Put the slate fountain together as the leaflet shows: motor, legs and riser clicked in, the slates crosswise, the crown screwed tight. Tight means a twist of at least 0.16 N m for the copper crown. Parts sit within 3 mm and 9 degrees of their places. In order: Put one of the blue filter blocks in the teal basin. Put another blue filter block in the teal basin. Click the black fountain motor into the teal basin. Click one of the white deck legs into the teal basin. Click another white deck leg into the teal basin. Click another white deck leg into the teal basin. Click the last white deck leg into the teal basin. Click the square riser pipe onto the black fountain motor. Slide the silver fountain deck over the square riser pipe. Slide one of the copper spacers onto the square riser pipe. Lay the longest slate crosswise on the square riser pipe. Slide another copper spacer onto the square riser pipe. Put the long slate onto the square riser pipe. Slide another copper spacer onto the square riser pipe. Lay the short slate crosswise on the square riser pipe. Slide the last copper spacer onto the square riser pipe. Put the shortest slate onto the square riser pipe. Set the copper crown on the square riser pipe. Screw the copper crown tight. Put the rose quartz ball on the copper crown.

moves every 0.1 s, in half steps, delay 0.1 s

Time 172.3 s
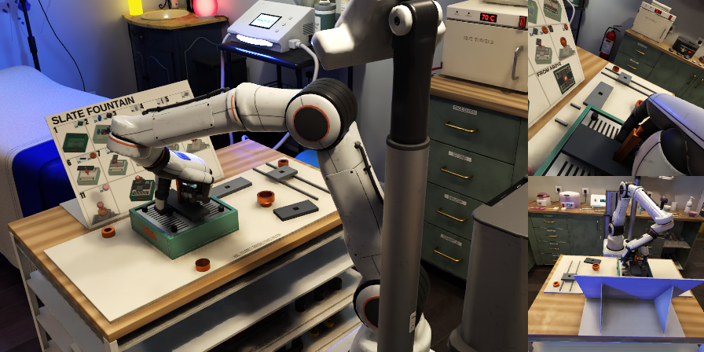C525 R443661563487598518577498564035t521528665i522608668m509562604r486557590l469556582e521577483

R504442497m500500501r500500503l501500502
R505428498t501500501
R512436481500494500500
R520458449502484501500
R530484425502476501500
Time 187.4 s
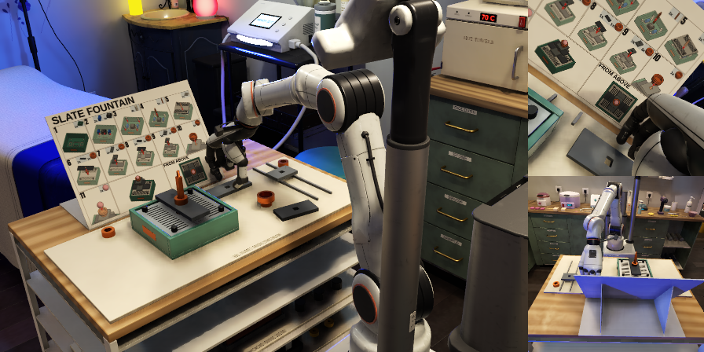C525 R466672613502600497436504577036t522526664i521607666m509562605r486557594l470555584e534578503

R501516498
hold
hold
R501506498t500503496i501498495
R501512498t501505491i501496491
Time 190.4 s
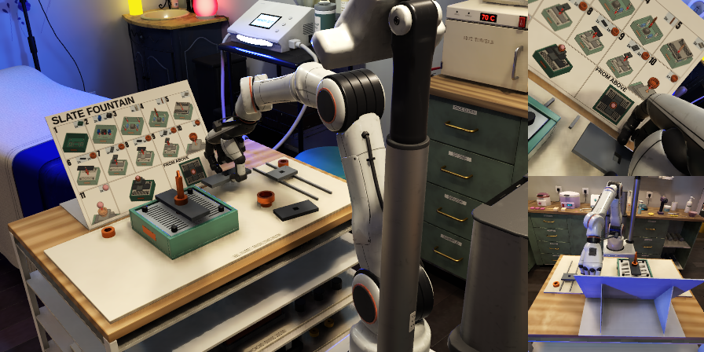C525 R466668613502600497437504577028t523532655i524599656m509564589r485560580l469559573e535578502

R500470496
R497444492
R494420481499498502500
R491410470499498502500
R486410457
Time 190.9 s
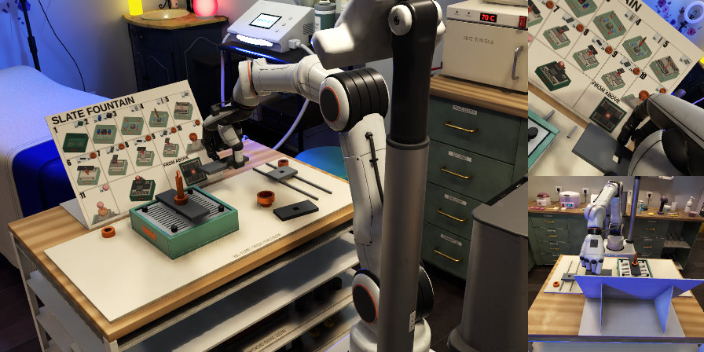C525 R465655610501600497436503577028t523532655i524599656m509564589r485560580l469559573e536577499

R480422444499498502500
R473434432
R468446423499498502500
R461458414
R460464409499498502500
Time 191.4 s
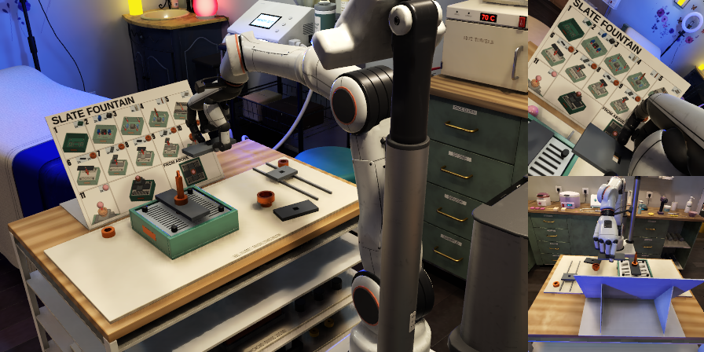C525 R456635590499600498435501576028t523532655i524599656m509564589r485560580l469559573e541572484

R460470407
R464474409498498504500
R460486407
R461500414
R472520440497498501500
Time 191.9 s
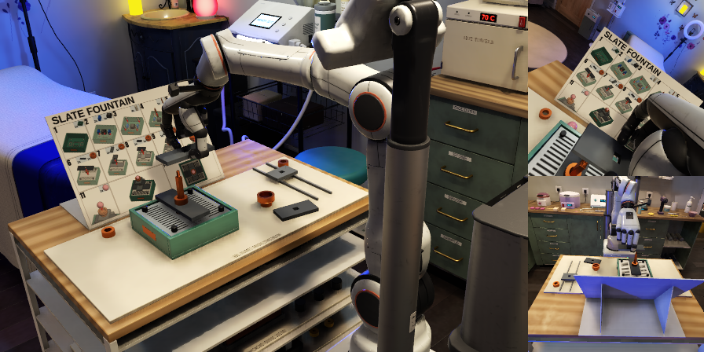C525 R446631567497600498435500576027t523532655i524599656m509564589r485560580l469559573e546571474

R488530471
R497522492
hold
hold
hold
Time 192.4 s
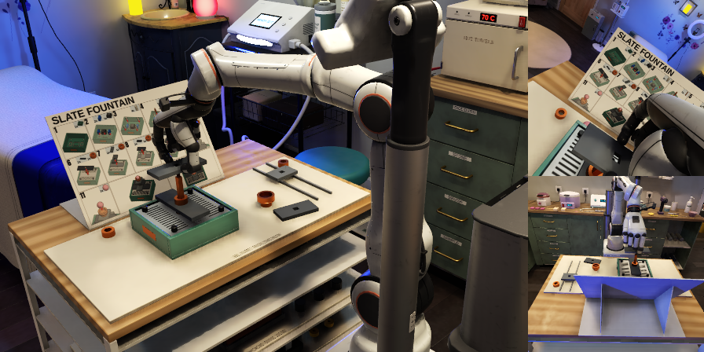C525 R443636562497600497434500575027t523532655i524599656m509564589r485560580l469559573e548571472

hold
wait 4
R503502504501500503500
R501508507500502504500
R500518504
R501526503
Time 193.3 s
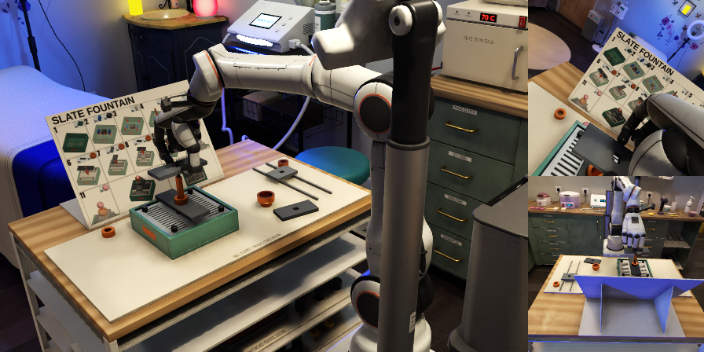C525 R443637562496600497434499575027t523532655i524599656m509564589r485560580l469559573e548571472

R502518501
hold
hold
hold
R502496496
R503496495502500501500
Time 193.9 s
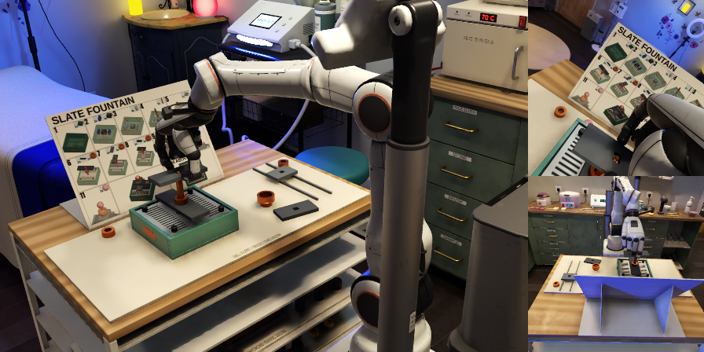C525 R443641563495600497435499576027t523532655i524599656m509564589r485560580l469559573e547571472

hold
hold
hold
R502506501
R502510501499500497500
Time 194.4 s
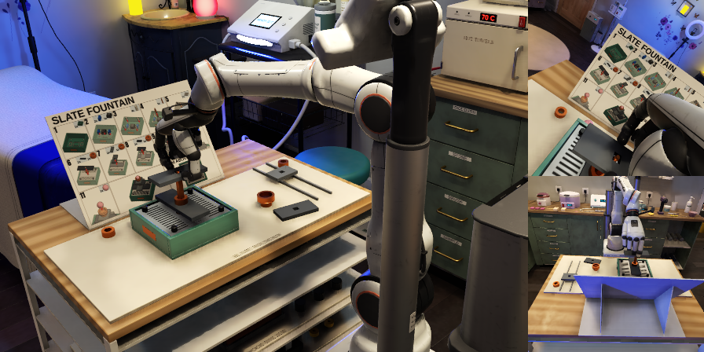C525 R443640562495600498435498576027t523532655i524599656m509564589r485560580l469559573e548571472

R502508501
hold
hold
R503510499490500511500
R503526499482500522500
